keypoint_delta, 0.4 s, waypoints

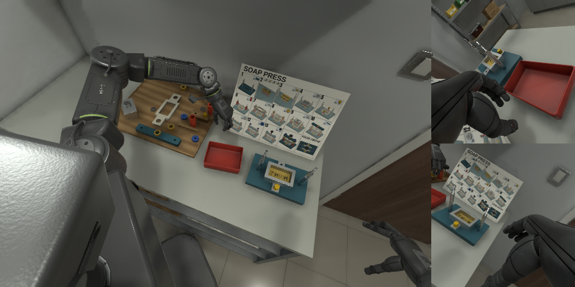R 375 502 52, -21 96 19, 31 -12 94, 81, tips 13 -10 103, 18 89 104, 3 90 105, -11 90 102, -24 88 86. L 47 630 504, -1 100 -1, -78 0 63, 29, tips 12 -18 105, 20 -60 106, 5 -60 105, -9 -34 55, -18 -32 50. Base. Camera 753, 3 83 55, 100 -4 0

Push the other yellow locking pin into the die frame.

R500500500t500500500 L439545620511501506491501499t500500500r500500500l500500500 B500500500
